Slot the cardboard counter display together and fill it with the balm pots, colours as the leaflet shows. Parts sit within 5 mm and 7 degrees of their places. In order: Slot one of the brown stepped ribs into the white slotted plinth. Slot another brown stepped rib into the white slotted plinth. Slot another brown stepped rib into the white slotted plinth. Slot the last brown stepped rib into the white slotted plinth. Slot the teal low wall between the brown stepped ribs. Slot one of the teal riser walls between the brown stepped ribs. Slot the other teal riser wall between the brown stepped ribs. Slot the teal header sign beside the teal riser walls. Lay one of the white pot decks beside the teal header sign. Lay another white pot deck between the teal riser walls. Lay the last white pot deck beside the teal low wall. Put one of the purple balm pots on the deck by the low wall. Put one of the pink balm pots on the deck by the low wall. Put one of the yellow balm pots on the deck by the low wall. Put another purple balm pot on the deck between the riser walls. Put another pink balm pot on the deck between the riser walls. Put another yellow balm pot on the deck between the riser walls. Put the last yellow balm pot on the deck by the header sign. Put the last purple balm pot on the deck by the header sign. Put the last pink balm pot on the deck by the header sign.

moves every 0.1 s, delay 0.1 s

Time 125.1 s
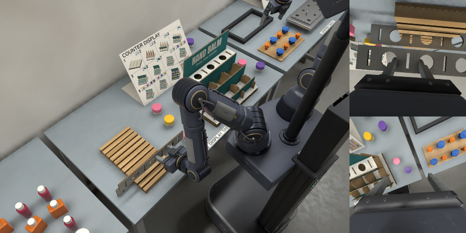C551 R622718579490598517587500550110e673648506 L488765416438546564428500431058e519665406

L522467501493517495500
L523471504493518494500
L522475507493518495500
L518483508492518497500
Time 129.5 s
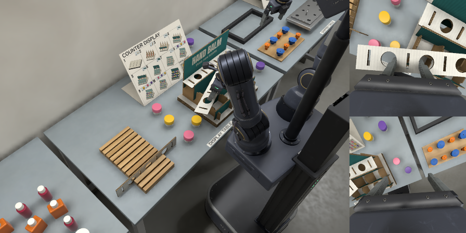C551 R622718579490598517587500550110e673648506 L546753490474595518550498587058e544648418

L512510548504517508500
L512513546504516507500
L511516544504513506500
L510518538503508504500
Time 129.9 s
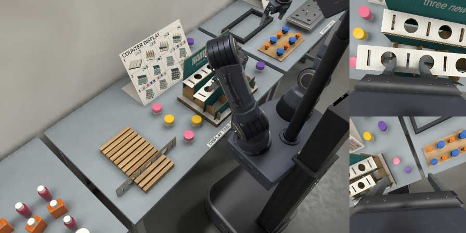C551 R622718579490598517587500550110e673648506 L550758507470592527566499575058e539653440

L508519530
L504513517
hold
hold
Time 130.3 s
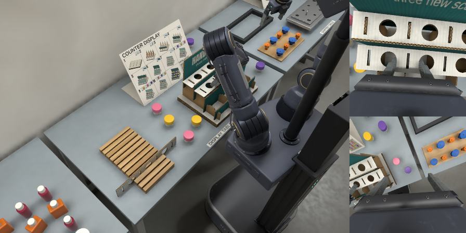C551 R622719579490598517587500550110e673648506 L552763516470591529568499574058e539656451

hold
hold
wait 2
L499499498
hold
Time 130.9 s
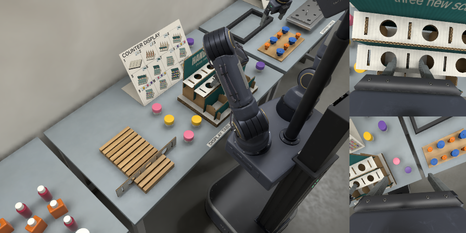C551 R622718579490598517587500550110e673648506 L552763516469591529568499574058e539656451

hold
L500500499
hold
L499501500500500501500
L498504500
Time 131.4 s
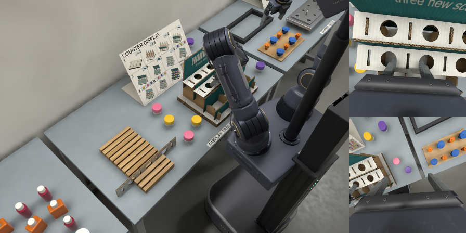C551 R622718579490598517587500550110e673648506 L552763516469591529568500574058e539656451

L498507500
L499508499501501500500
L500508499
L500508498
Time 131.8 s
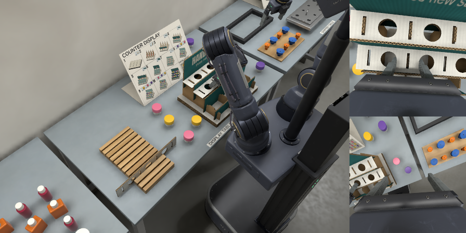C551 R622718579490598517587500550110e673648506 L551767516469590530568500573058e538658454

L501506498
L501505498
L501503498
hold
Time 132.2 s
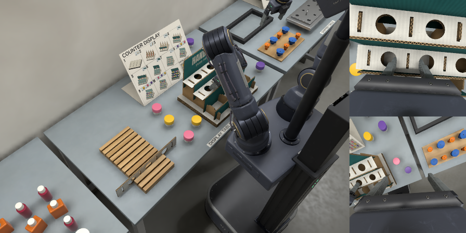C551 R622718579490598517587500550110e673648506 L551769516469590530568500573058e538658456

hold
hold
L500501499
L500502499500499500530
hold
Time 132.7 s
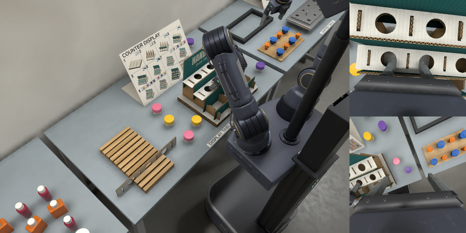C551 R622718579490598517587500550110e673648506 L551770516469590530568500573058e538659456

hold
hold
hold
hold
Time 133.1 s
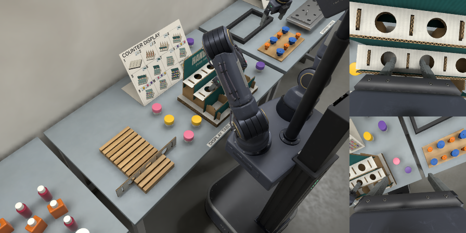C551 R622718579490598517587500550110e673648506 L551770516469590529568500574080e538659456

hold
hold
L500497499
L503484496
L504470492
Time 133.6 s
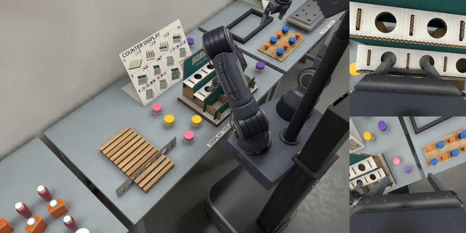C551 R622718579490598517587500550110e673648506 L551769516469590529568500574088e539658454

L500466482500495499500
L492470473499489498500
L484478466498485497500
L479484462498482496503
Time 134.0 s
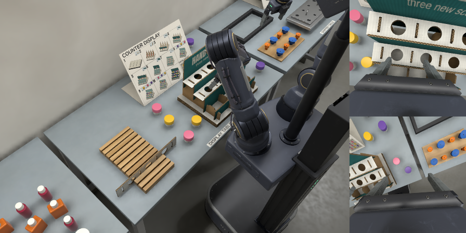C551 R622718579490598517587500550110e673648506 L549755506468591524558499582088e541651438

L476486459498480496500
L477487459498480496500
L478487459498481496500
L477486459498481496500
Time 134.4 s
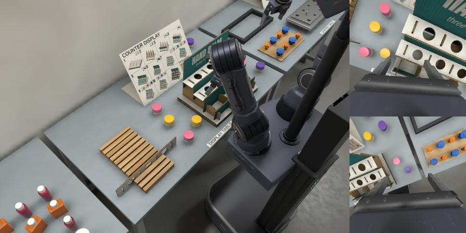C551 R622718579490598517587500550110e673648506 L541751491468594514536498593091e544648420

L477486460498480496500
L477487460498480496500
L476489461498480496500
L477491464499481495500
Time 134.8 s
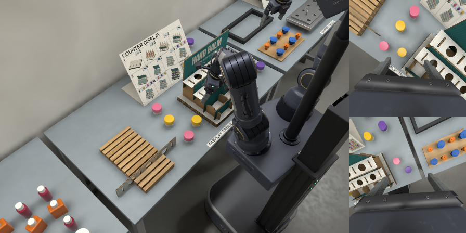C551 R622718579490598517587500550110e673648506 L531745475471596504508499600091e551648405

L483494475503483493500
L490497486507485492500
L493498491509485491500
L494498492510485491500
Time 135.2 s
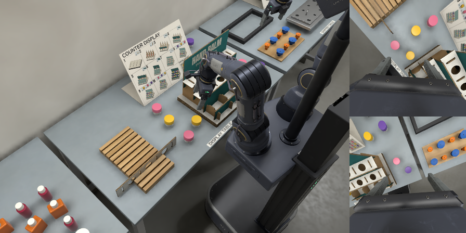C551 R622718579490598517587500550110e673648506 L525743466481598503483493598091e558648398

L494498493510486491500
L493498492510486490500
L493498492510486490500
L493498493510485490500
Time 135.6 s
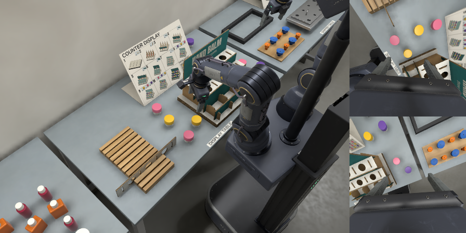C551 R622718579490598517587500550110e673648506 L522743463493599515462484591091e562648394

L493499493509485490500
L492499493509485491500
L492498493510485491500
L492498494510486490500
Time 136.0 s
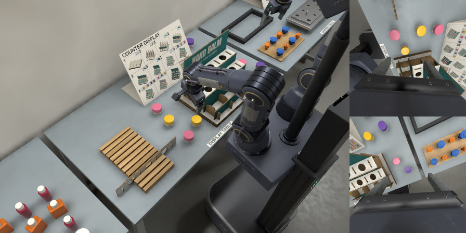C551 R622718579490598517587500550110e673648506 L519742460502596528441478578091e565648393

L492499494510486490500
L491499494510485490500
L491498493510485491500
L492499493510485491500
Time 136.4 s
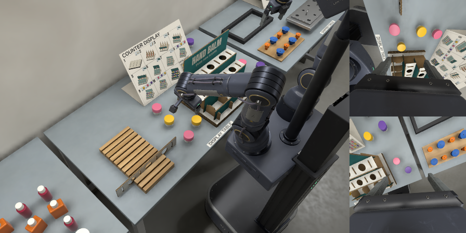C551 R622718579490598517587500550110e673648506 L515742458507590543423478560091e565648394

L492499494510486491500
L492500494510486490500
L491500493510486490500
L492500493509486490500
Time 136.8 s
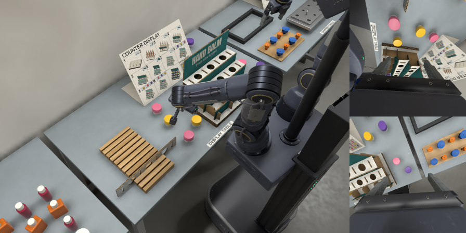C551 R622718579490598517587500550110e673648506 L511742455509582557410482540091e563647396

L492499493510485490500
L492500493510485490500
L492500493509486491500
L491501491509485491500
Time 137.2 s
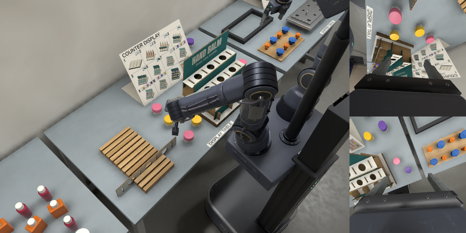C551 R622718579490598517587500550110e673648506 L508742453507572570402492518091e560647399

L486504485509484494500
L482509479508483496500
L478514472506482499500
L477519466505481500500
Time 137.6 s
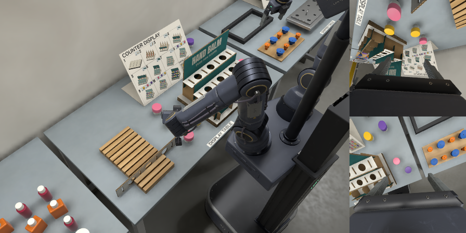C551 R622718579490598517587500550110e673648506 L501744446495562578400499494091e553647404

L478522464504481501500
L479525463504481502500
L480527464504480502500
L482527466504480501500
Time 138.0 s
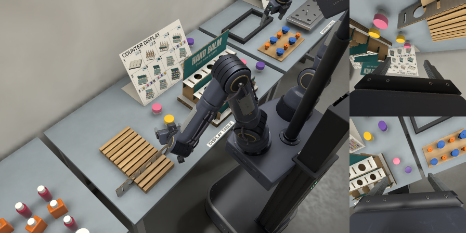C551 R622718579490598517587500550110e673648506 L492754431472557577406498467091e535653410

L485530470505481501500
L489534474505481503500
L493539479506481504500
L497541483506482505500
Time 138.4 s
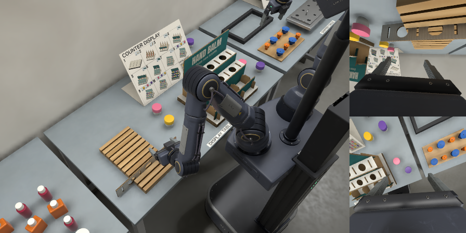C551 R622718579490598517587500550110e673648506 L486767419450551570418499442091e515669408

L500539487505484505500
L502533492504487504500
L503518496503492502500
L502507499
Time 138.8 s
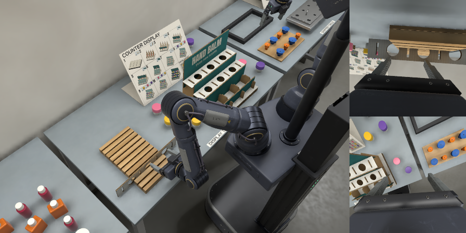C551 R622718579490598517587500550110e673648506 L486783414433543561432500426091e503687402

hold
L501499500
hold
hold
L501499500
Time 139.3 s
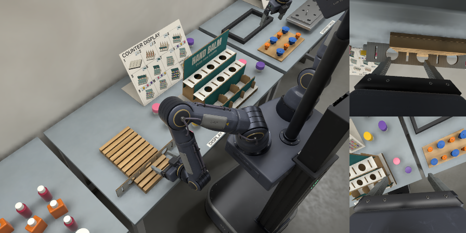C551 R622718579490598517587500550110e673648506 L486783414432542561433500426091e503687402

L502499501
hold
hold
hold
L494503505
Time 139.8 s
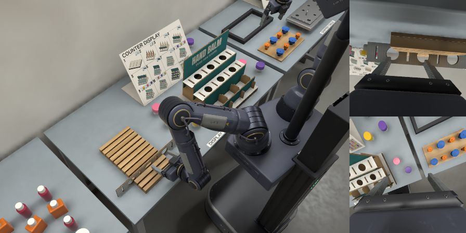C551 R622718579490598517587500550110e673648506 L486783415433542561433500426091e503687402

L487508511
L485510514
L488508513500500500460
L492504508500500500460
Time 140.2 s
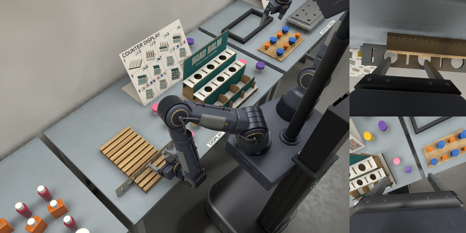C551 R622718579490598517587500550110e673648506 L481786419433542561433500426091e501689405

L497501503500500500460
L500500500
hold
L501500500500500500460
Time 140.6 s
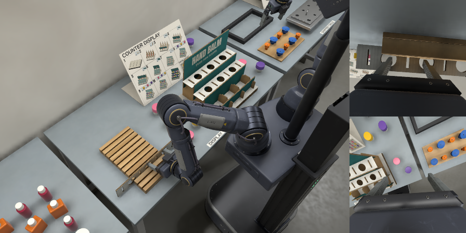C551 R622718579490598517587500550110e673648506 L479787421433542561433500426070e501689406

L501499499500500501460
L501499499500500501490
L501499499500500500490
L501499500500500500490
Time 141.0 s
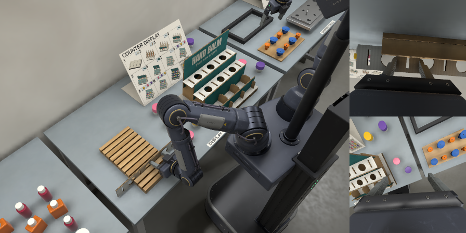C551 R622718579490598517587500550110e673648506 L479787421433542561433500426058e501690405

hold
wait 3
L501486499
L502472499
L503460499
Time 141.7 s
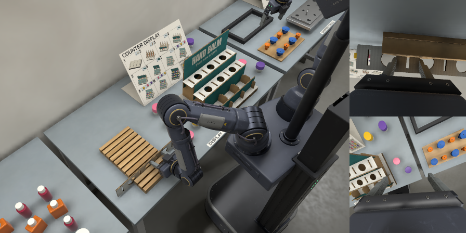C551 R622718579490598517587500550110e673648506 L479784421432542561433500426058e504684406

L505455498500501500500
L511456496498506498500
L519460493496511497500
L526464492494515496500
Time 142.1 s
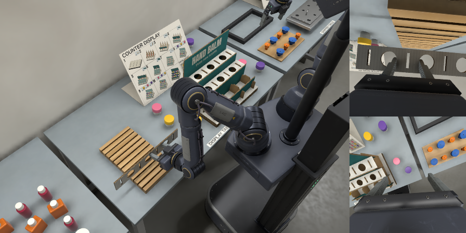C551 R622718579490598517587500550110e673648506 L482766420436544563429499429058e520664407

L530467492493517495500
L531470497492518494500
L529475502492518495500
L523482506492518497500
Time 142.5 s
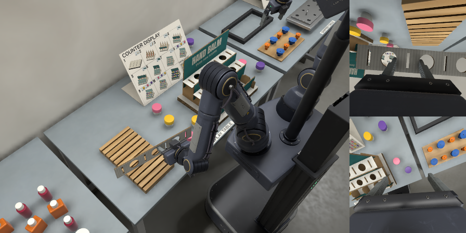C551 R622718579490598517587500550110e673648506 L494753418456555571415499448058e543650406

L517489506491518499500
L512494507491518500500
L512494508491518500500
L512494510491518500500
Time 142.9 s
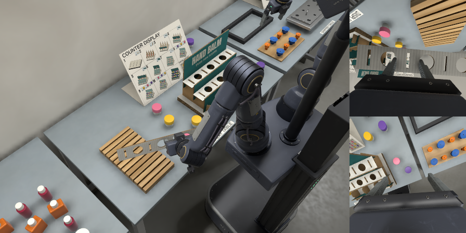C551 R622718579490598517587500550110e673648506 L501749421475565572404495471058e554647404

L513495511490517501500
L512496512490517501500
L512496513491517500500
L511496513491518500500
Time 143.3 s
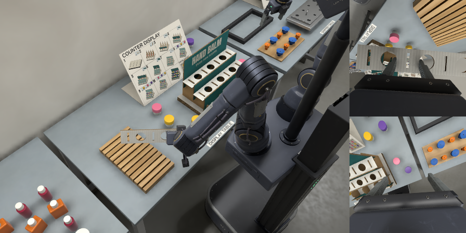C551 R622718579490598517587500550110e673648506 L506747426492575566400492497058e562646401

L511496513491517500500
L512497513491517500500
L513498513491518500500
L513498513491517501500
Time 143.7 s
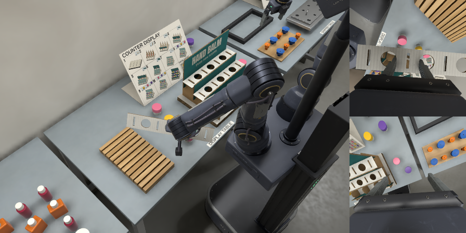C551 R622718579490598517587500550110e673648506 L511746432510584554404494526058e565646399

L513498512491517501500
L513498511491517500500
L513498511491517500500
L512498511493517503500
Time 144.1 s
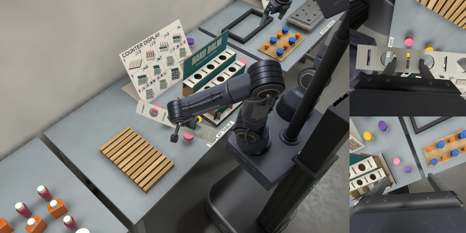C551 R622718579490598517587500550110e673648506 L515745436519589541412498547058e565646398

L512499511495518506500
L512499511496517508500
L512499510496517509500
L512499510497517509500
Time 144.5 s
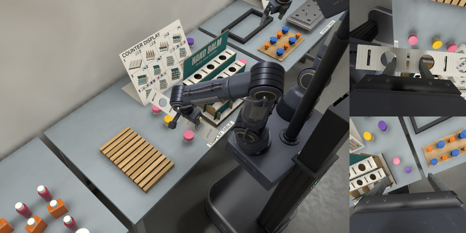C551 R622718579490598517587500550110e673648506 L520745441520594528426496567058e568647396

L513500510497517508500
L513500510496518508500
L512500509496517508500
L513500509496517508500
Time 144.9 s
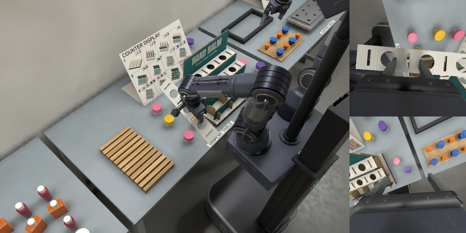C551 R622718579490598517587500550110e673648506 L525745446514597518447492584058e569648393

L513501509496517508500
L513501510496517509500
L513501510497517509500
L513502510497518508500
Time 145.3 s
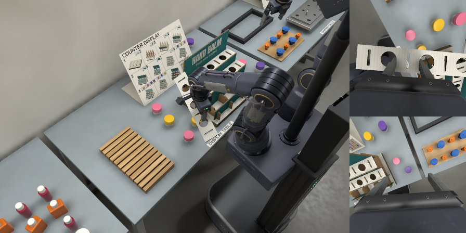C551 R622718579490598517587500550110e673648506 L530746450505599510470492595058e570648391

L512502510496518508500
L511503510496517508500
L511503511496517508500
L512503512497517508500
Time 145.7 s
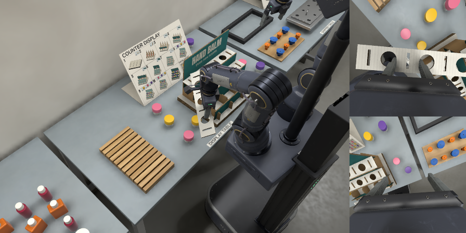C551 R622718579490598517587500550110e673648506 L535747455495600504495496600058e566648392

L514505515498517508500
L519509522500517508500
L524513529502517508500
L525516534504518508500
